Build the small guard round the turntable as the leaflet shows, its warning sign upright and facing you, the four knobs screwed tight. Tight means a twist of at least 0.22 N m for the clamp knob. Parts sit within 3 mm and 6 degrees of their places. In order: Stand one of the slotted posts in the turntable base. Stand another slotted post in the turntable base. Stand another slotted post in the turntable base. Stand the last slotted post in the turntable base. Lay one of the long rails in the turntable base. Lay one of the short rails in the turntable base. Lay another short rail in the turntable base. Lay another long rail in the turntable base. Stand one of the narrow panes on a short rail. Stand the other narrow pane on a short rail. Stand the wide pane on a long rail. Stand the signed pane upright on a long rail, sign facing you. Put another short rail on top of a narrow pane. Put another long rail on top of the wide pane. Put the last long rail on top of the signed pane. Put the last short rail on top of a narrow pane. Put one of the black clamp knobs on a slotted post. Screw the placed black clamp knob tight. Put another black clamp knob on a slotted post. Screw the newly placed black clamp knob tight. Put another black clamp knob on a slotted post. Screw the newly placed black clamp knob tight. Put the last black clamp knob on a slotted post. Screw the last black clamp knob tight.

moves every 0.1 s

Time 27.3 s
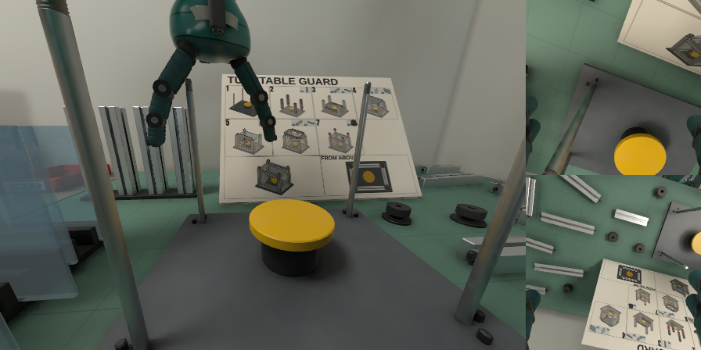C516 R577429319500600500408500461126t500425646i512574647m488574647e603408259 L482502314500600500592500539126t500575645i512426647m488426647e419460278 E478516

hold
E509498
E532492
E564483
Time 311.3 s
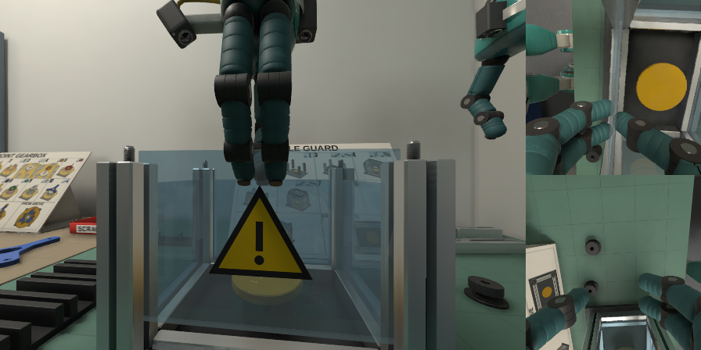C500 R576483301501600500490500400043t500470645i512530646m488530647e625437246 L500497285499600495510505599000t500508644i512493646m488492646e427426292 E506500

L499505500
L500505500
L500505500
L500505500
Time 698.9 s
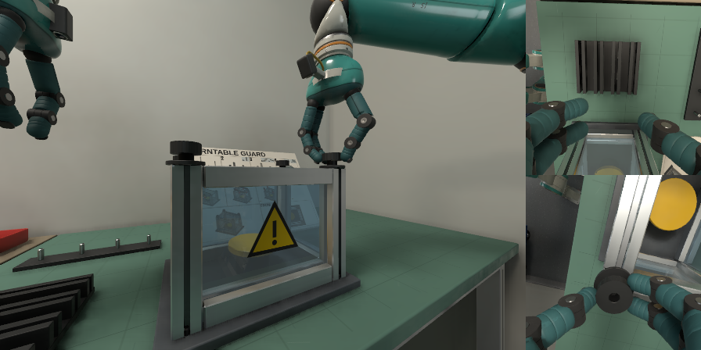C500 R529491321500600500432500573024t500478645i512520646m488519646e598454305 L434484297500600500458500591043t500531645i512470646m488470646e385435240 E483500

R500499500500528500500t500509497i500494498
R500499501500528500500t500510497i500493498
R499499501500528500500t500511497m500495499e501494498 Le501500500
R499499501500528500500m500494498
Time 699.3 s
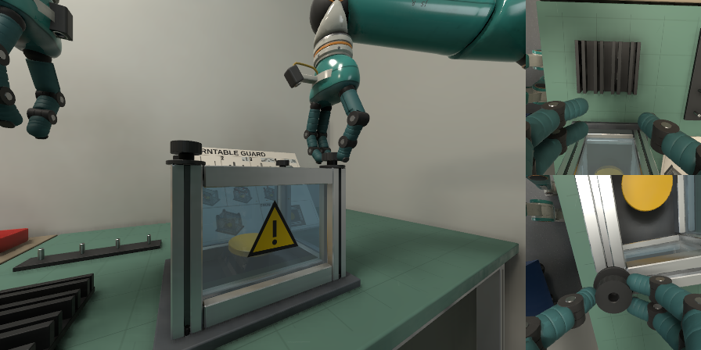C500 R529490321500600499467501594024t500478645i512520646m488518646e599452304 L434484297500600500458500591043t500531645i512470646m488470646e385435240 E483500

R500499501501528500500t500512496i500493498
R500500501501528500500
R500500501500529500500
R500499502500529500500
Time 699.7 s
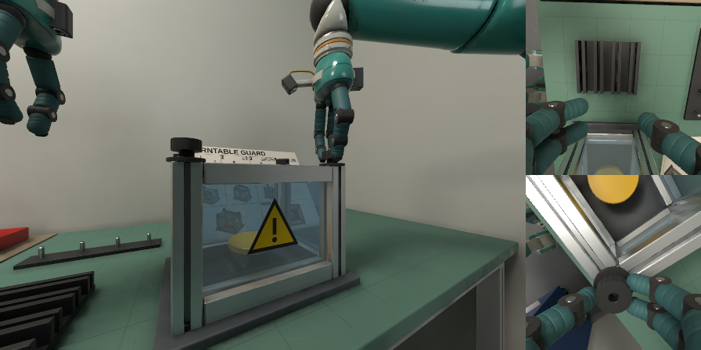C501 R532491322500600500515500599024t500478645i512520646m488518646e602451304 L436484297500600500458500591043t500531645i512470646m488470646e388435241 E483500

R500499502500528500500
R500500502501528500500e501494497
R500500502501528500500
R500499502500528500500
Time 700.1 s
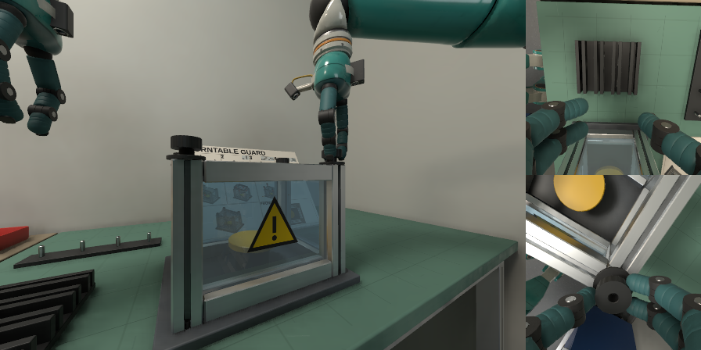C501 R532490322500600500554500584024t500478645i512519646m488518646e602449304 L436484297500600500458500591043t500531645i512470646m488470646e388435241 E483500

R500499502500528500500
R501499502501528500500
R501499502501528500500
R501499502500529500500
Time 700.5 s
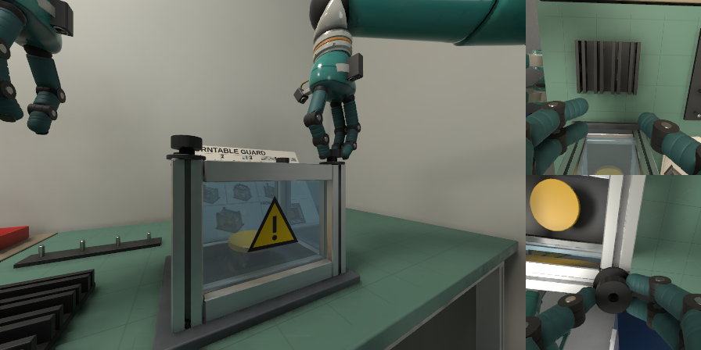C501 R532490322500600500584500555024t500478645i512519646m488518646e602448303 L436484297500600500458500591043t500531645i512470646m488470646e388435241 E483500

R501499502500529500500
R501499502500528500500e501494497
R501500502501528500500
R502500502501528500500
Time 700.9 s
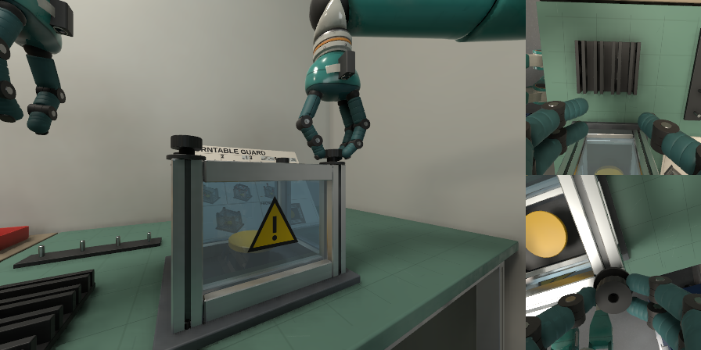C501 R532490322500600500598500520024t500478645i512519646m488518646e602447303 L436484297500600500458500591043t500531645i512470646m488470646e388435241 E483500

R502499502500528500500
R502499502500529500500
R502499502500529499500
R502499501500528499500
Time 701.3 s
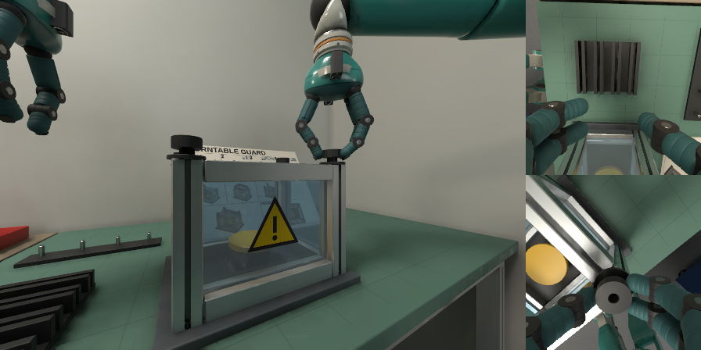C501 R532490322500600500596500473024t500478645i512519646m488518646e602446302 L436484297500600500458500591043t500531645i512470646m488470646e388435241 E483500

R502499501500528500500
R502499501501528500500e501495497
R502499501501528499500e501494497
R502499501500528500500e501496498
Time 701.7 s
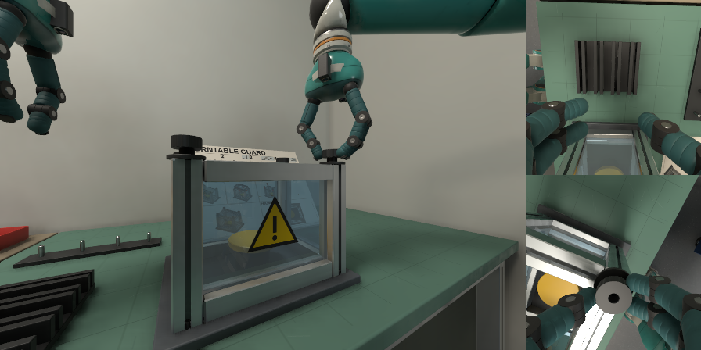C501 R532490322500600501576500436024t500478645i512519646m488518646e602444302 L436484297500600500458500591043t500531645i512470646m488470646e388435241 E483500

R502499501500528500500e501497498
R502500500500528500500e500497498
R502500500500528499500e500498499
R502500500500528499500e500497499
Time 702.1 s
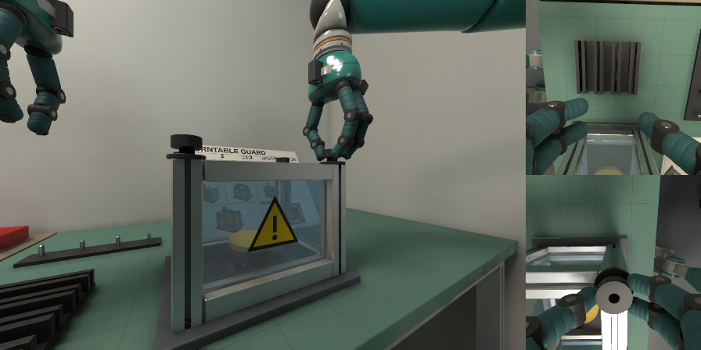C501 R532490322500600501543501410024t500478645i512520646m488519646e602443301 L436484297500600500458500591043t500531645i512470646m488470646e388435241 E483500

R502500500500528500500e501498499
R502500500500528500500e501497498
R502500500500528500500
R502500499500528500500
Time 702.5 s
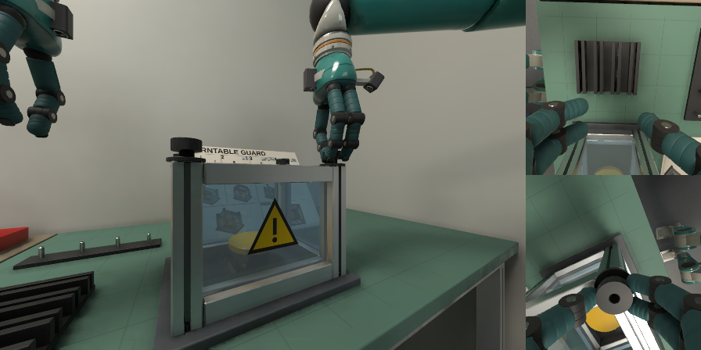C501 R532491322500600501502501400024t500479645i512520646m488519646e602443300 L436485297500600500458501591043t500531645i512470646m488470646e388435241 E483500

R502500499500529500500
R502499500499529500500
R502499499499528500500
R501499499500528499500
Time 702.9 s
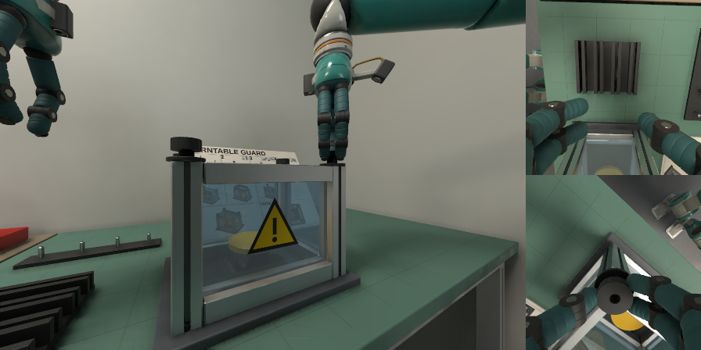C501 R532491322500600500460500408023t500479645i512519646m488519646e603442300 L436484297500600500458500591043t500531645i512470646m488470646e388435241 E483500

R501500499500528499500
R501500500500525500500
R500499500500518500500e500496498
R500499500500512500500e500495498
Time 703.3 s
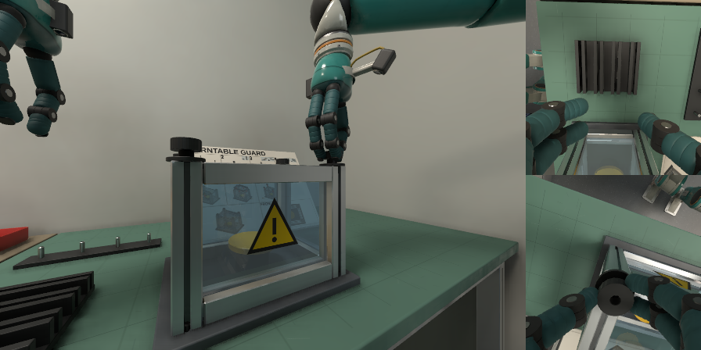C501 R532491322501600500431500427023t500479645i512518646m488521646e602441299 L436484297500600500458500591043t500531645i512470646m488470646e388435241 E483500

R500500500500495500500m500490497e500502501
hold
R499500501500497500500
hold
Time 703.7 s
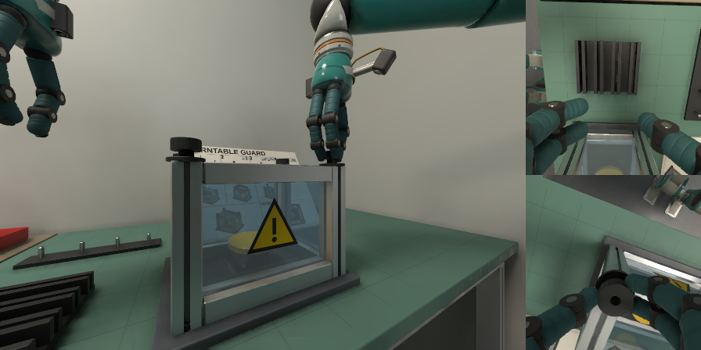C501 R532491322501600500435500424023t500479645i512518646m488521646e602442300 L436484297500600500458500591043t500531645i512470646m488470646e388435241 E483500

hold
Rt500513496i500493498m500488497
Rt500521491i500486495m500482494
Rt500524489i500484494m500479493
Rt500525488i500483493m500479492
hold
Rt500524489m500479492
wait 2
R500500500500503500500
R500500500500505500500
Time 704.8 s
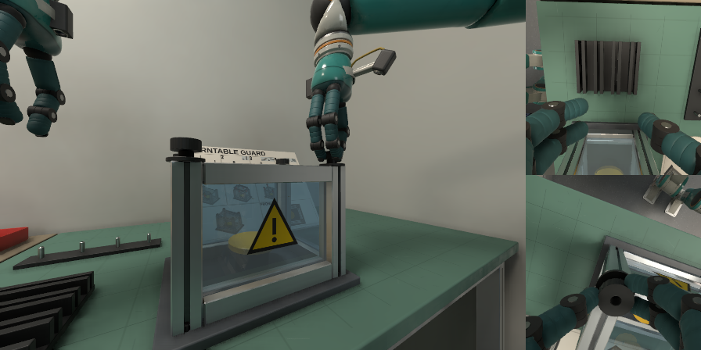C501 R532491322501600500433500426022t500480645i512518646m488520646e603442300 L436484297500600500458500591043t500531645i512470646m488470646e388435241 E483500

R500500500500505500500
R500500501500506500500
R499500501500506500500
R499499501500506500500
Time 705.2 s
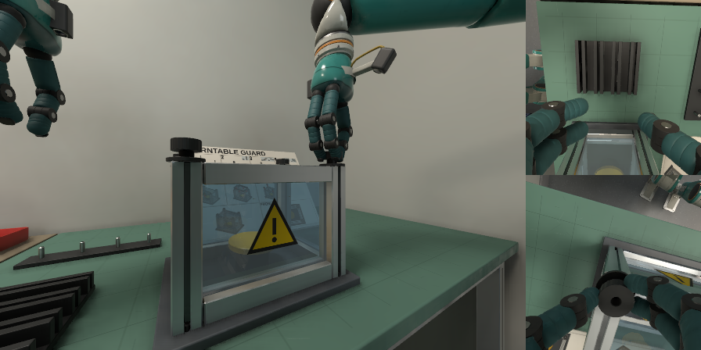C501 R532491322500600500428500431022t500480645i512517646m488521646e603442300 L436484297500600500458500591043t500531645i512470646m488470646e388435241 E483500

R499500501500506500500
R499500501500506500500
R499500501501506500500
R498500502501506500500i500486495m500477491
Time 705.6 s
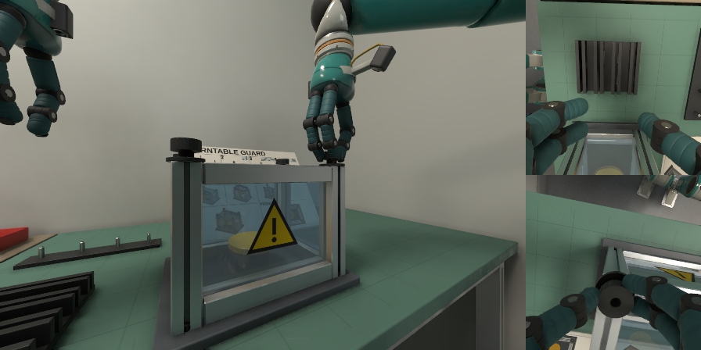C501 R532491322500600500423500437021t500480645i512516645m488521646e603441300 L436484297500600500458500591043t500531645i512470646m488470646e388435241 E483500

R498500502500506500500
R498500502500506500500
hold
R498500502500503500500
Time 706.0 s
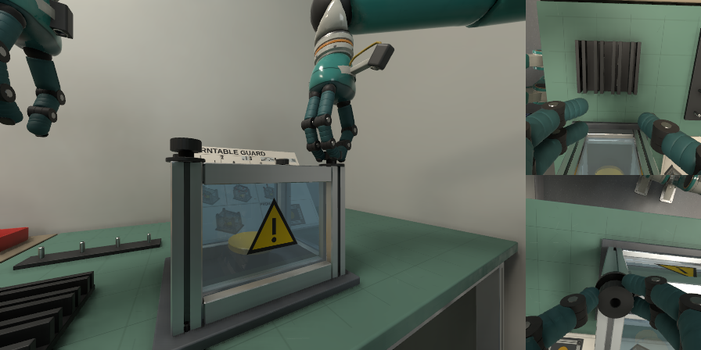C501 R532491322501600500419500442021t500480645i512516646m488521646e603441300 L436484297500600500458500591043t500531645i512470646m488470646e388435241 E483500

R498500502500503500500
R498500502501503500500
R498500502501503500500
hold
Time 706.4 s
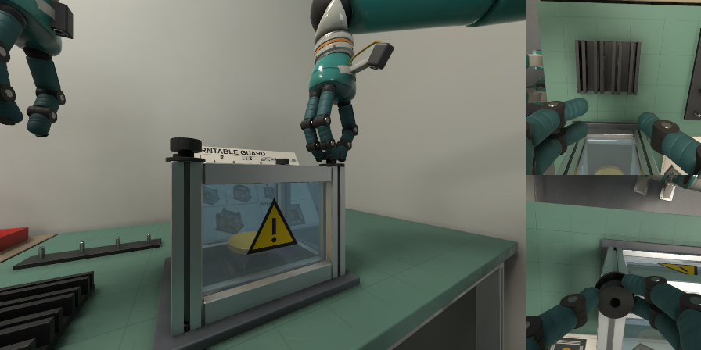C501 R532491321501600500417501444021t500480645i512515646m488521646e603441300 L436484297500600500458500591043t500531645i512470646m488470646e388435241 E483500

R499500503500502500500
R499500503500503500500
hold
R499499502500503500500
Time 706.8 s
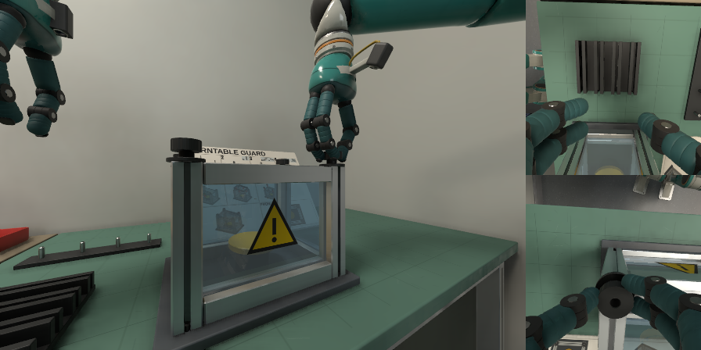C501 R532491322501600500416501446021t500480645i512515646m488521646e603441300 L436484297500600500458500591043t500531645i512470646m488470646e388435241 E483500

R499499502500503500500
R499499503501503500500
R499499503501503500500
R499499503501503500500
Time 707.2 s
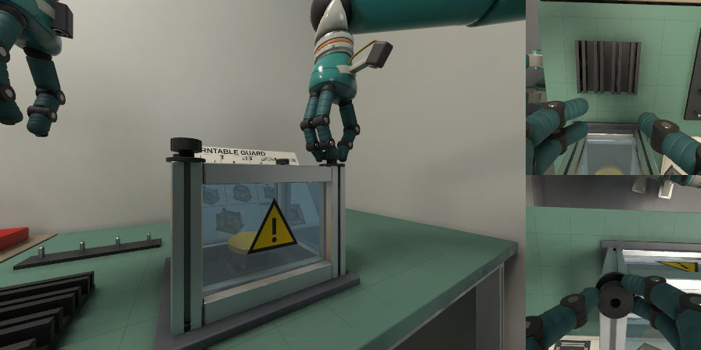C501 R532491321501600500414501448021t500480645i512515646m488521646e603441300 L436484297500600500458500591043t500531645i512470646m488470646e388435241 E483500

R499500503500503500500
R499500503500503501500i500488495m500476490
R499500503501503501500
R499500503501503500500
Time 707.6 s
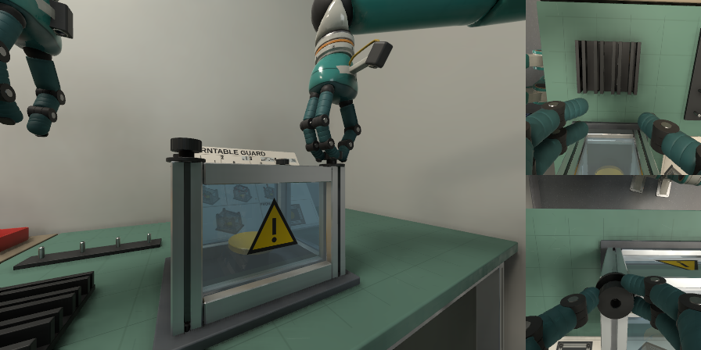C501 R532491321500600500413500451020t500481645i512515646m488521646e603441299 L436484297500600500458500591043t500531645i512470646m488470646e388435241 E483500

R498499503500504500500
hold
R498500503501503500500
R498500503501503500500
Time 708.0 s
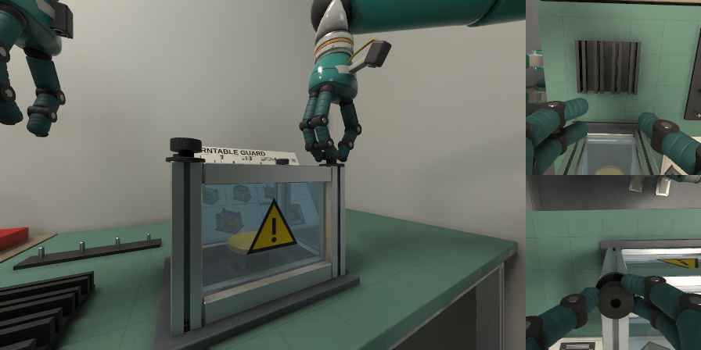C501 R532491321501600500412500453020t500481645i512515645m488521646e603441299 L436484297500600500458500591043t500531645i512470646m488470646e388435241 E483500

R498500503500503500500
R499500501500500500500i500489496m500475490
hold
hold
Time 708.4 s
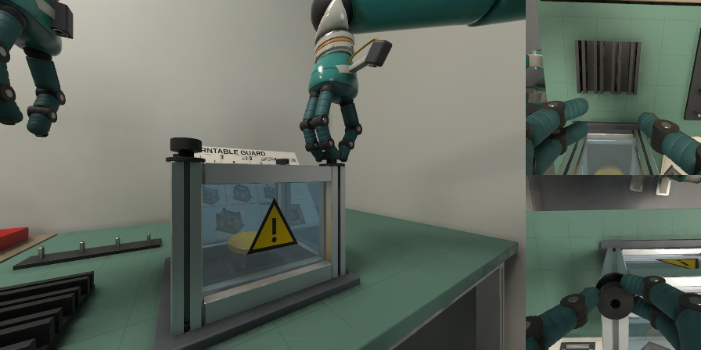C501 R532491321501600500412500453020t500481645i512514645m488521646e603441299 L436484297500600500458500591043t500531645i512470646m488470646e388435241 E483500

hold
hold
R500500500500500500500
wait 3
Rt500519492i500492497m500480492
Rt500508498i500497499m500492498
Rt500499500i500501500m500501500
Rt500498500i500502500m500502500
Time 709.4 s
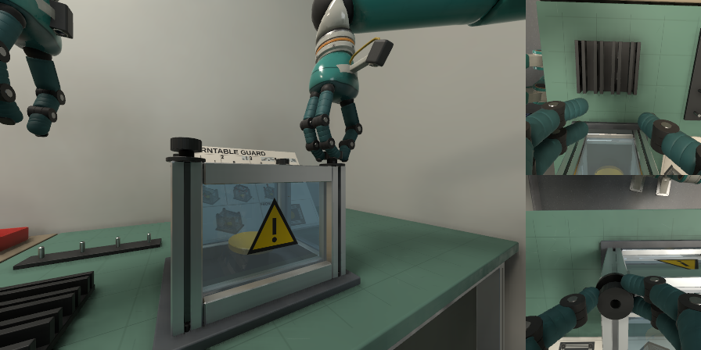C501 R532491321501600500412500452022t500479645i512515646m488522647e603441299 L436484297500600500458500591043t500531645i512470646m488470646e388435241 E483500

Rt500497500i500503500m500503500
Rt500497500i500504500m500503500
Rt500489500i500516500m500510500
Rt500481500i500528500m500517500
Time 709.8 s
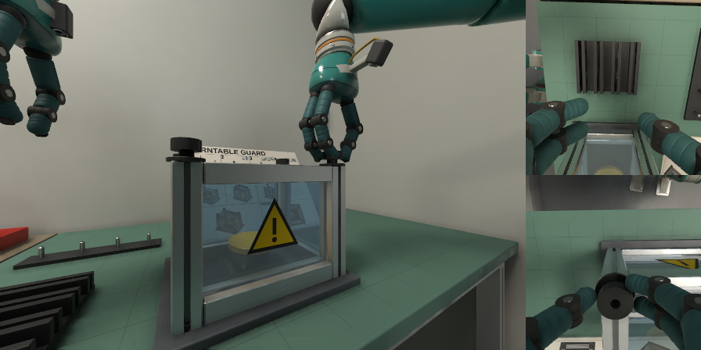C501 R532491321501600500412500453033t500474645i512521646m488527647e603441299 L436484297500600500458500591043t500531645i512470646m488470646e388435241 E483500

Rt500482500i500523500m500516500
Rt500488500i500513500
hold
hold
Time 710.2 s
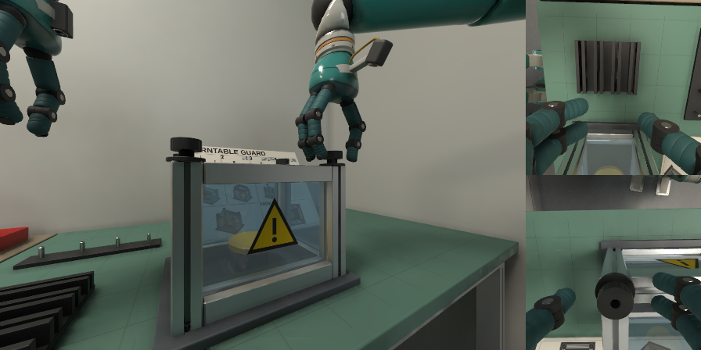C501 R532491321501600500412500453069t500457645i512542646m488542647e603441299 L436484297500600500458500591043t500531645i512470646m488470646e388435241 E483500

hold
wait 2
R500496501
R500491501500501500500
R500485500
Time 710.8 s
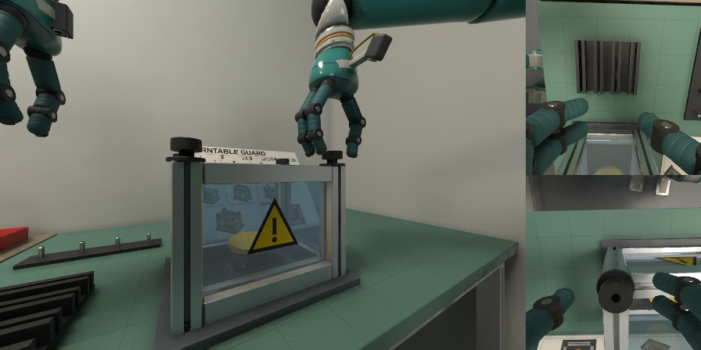C501 R532489321501600500412500453069t500456645i512542646m488543647e603441299 L436484297500600500458500591043t500531645i512470646m488470646e388435241 E483500

R500480500
R501476500500498500500
R503473499500496500500
R507475497500492500500
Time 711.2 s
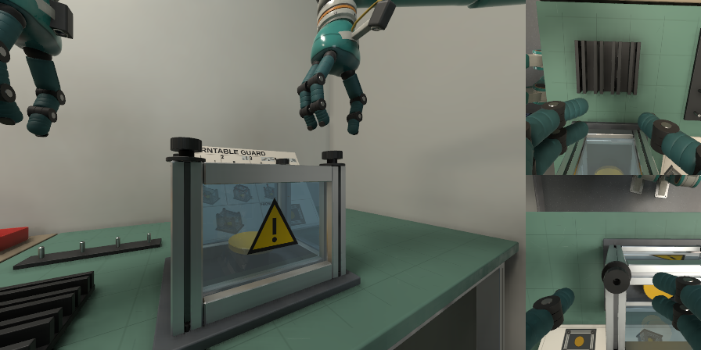C501 R533477321501600500414500450069t500456645i512542646m488543647e602438298 L436484297500600500458500591043t500531645i512470646m488470646e388435241 E483500

R511479496500488500500
R514482496500486500500
R515484496500485500500
R515484496500484500500
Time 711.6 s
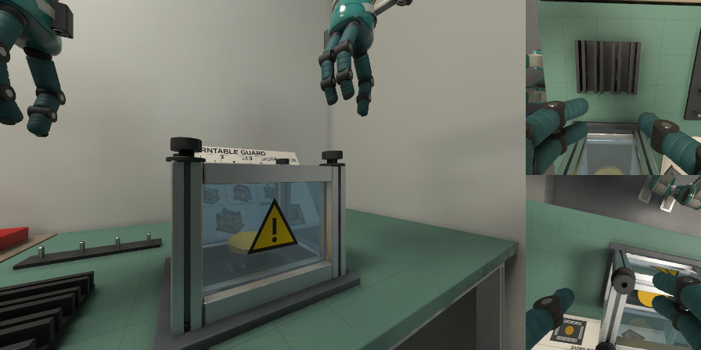C501 R539470319500600500427500432069t500456645i512542646m488543647e605437296 L436484297500600500458500591043t500531645i512470646m488470646e388435241 E483500

R515484496500483500500
R515484496500483500500
R515484496500484499500
R515484496500484500500
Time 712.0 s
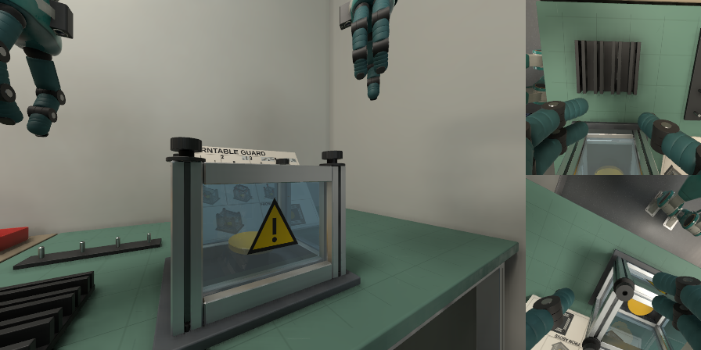C501 R546462317500600500446500416069t500456645i512542646m488543647e608437293 L436484297500600500458500591043t500531645i512470646m488470646e388435241 E483500

R514484495500484500500e507495491
R513486496500486500500e507492488
R512488497500488500500e506491488
R509492498500491499500e504493490
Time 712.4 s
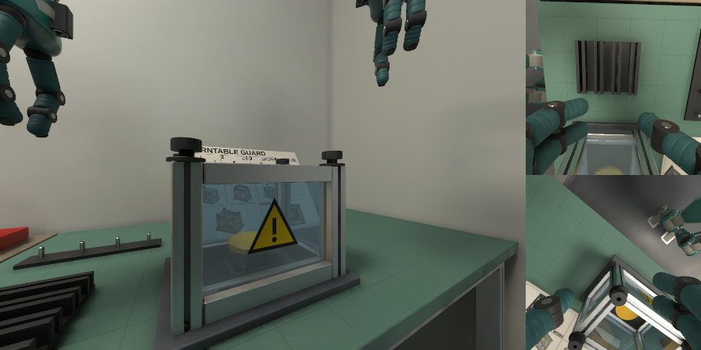C501 R552456316500600500464500407069t500456645i512542646m488543647e611434288 L436484297500600500458500591043t500531645i512470646m488470646e388435241 E483500

R505494498500494500500e503493492
R502497499500497500500
R501498500
hold
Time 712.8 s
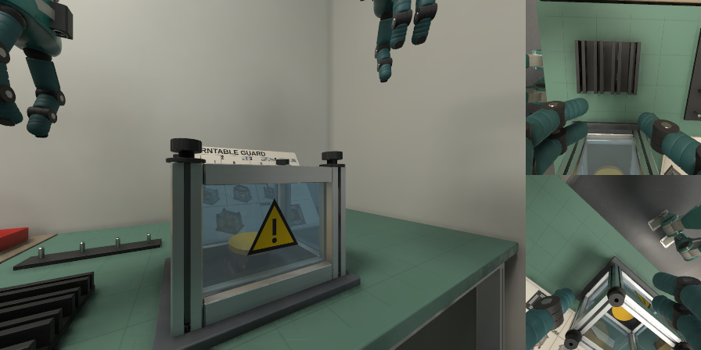C501 R553456315500600500468500405069t500456645i512542646m488543647e612433286 L436485297500600500458500591043t500531645i512470646m488470646e388435241 E483500

hold
hold
hold
hold
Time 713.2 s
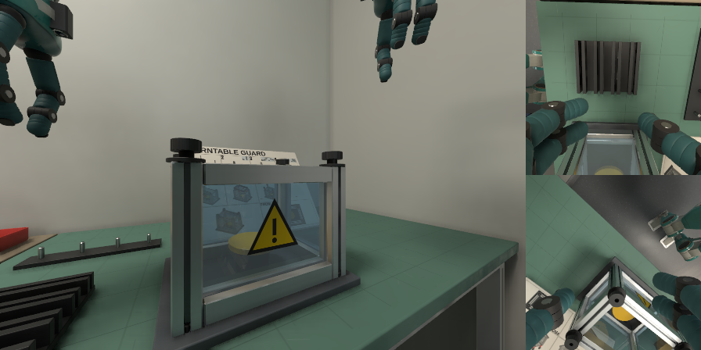C501 R553456315500600500468500405069t500456645i512542646m488543647e612433286 L436485297500600500458500591043t500531645i512470646m488470646e388435241 E483500

hold
hold
hold
hold
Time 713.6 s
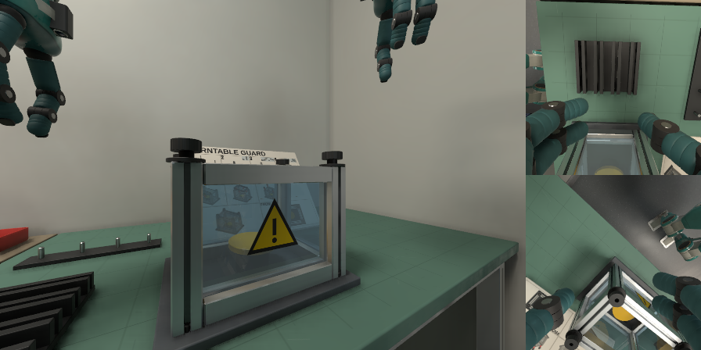C501 R553456315500600500468500405069t500456645i512542646m488543647e612433286 L436485297500600500458500591043t500531645i512470646m488470646e388435241 E483500

done
